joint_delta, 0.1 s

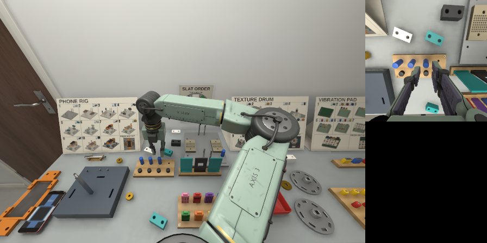R joints 46 108 -82 117 -70 89 73, 632 113 106, 0 -1 -100, -1 -100 1, 27. Torso joints 611. Base. Head 0 36. Camera 244 0 556, 81 0 -59, 0 -100 0

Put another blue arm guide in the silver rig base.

R502494494505493492501500 B500500500 E500500
